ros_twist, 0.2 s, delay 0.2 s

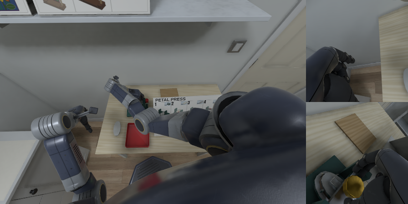R 561 -129 123, -1 0 -100, -13 -99 0, 49, tips 15 16 125, 23 81 126, 6 79 125, -10 40 65, -21 39 59. L 443 156 281, 0 0 -100, -100 0 0, 72, tips 15 12 123, 16 -106 124, 6 -43 74, -10 -40 66, -21 -39 60. Base. Head -27 57. Camera 97 -31 788, 49 -25 -84, -46 -89 0

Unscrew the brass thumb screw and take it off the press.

right_twist: {linear: {x: -0.002, y: -0.004, z: 0.006}, angular: {x: 0.00, y: 0.00, z: 0.00}}
right_gripper: {position: 0.052}
right_thumb: {thumb_x: 0.000, thumb_y: 0.000, thumb_z: 0.000}
right_index: {index_x: 0.000, index_y: 0.000, index_z: 0.000}
right_middle: {middle_x: 0.000, middle_y: 0.000, middle_z: 0.000}
right_ring: {ring_x: 0.000, ring_y: 0.000, ring_z: 0.000}
right_little: {little_x: 0.000, little_y: 0.000, little_z: 0.000}
left_twist: {linear: {x: 0.000, y: 0.000, z: 0.000}, angular: {x: 0.00, y: 0.00, z: 0.00}}
left_gripper: {position: 0.072}
left_thumb: {thumb_x: 0.000, thumb_y: 0.000, thumb_z: 0.000}
left_index: {index_x: 0.000, index_y: 0.000, index_z: 0.000}
left_middle: {middle_x: 0.000, middle_y: 0.000, middle_z: 0.000}
left_ring: {ring_x: 0.000, ring_y: 0.000, ring_z: 0.000}
left_little: {little_x: 0.000, little_y: 0.000, little_z: 0.000}
cmd_vel: {linear: {x: 0.000, y: 0.000}, angular: {z: 0.00}}
head: {pan: 0.00, tilt: 0.00}
